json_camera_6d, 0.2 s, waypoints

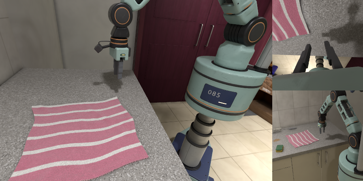R -78 -58 600, -10 87 48, -44 -47 76, 36. Camera 1242, 10 -87 -48
{"arm": {"position": [-0.078, -0.058, 0.600], "rotation": [-0.891, 0.137, -0.432, -0.443, -0.470, 0.764], "gripper": 0.036}}

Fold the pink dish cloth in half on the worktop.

{"arm": {"position": [-0.088, -0.014, 0.581], "rotation": [-0.923, 0.100, -0.370, -0.371, -0.479, 0.796], "gripper": 0.036}}
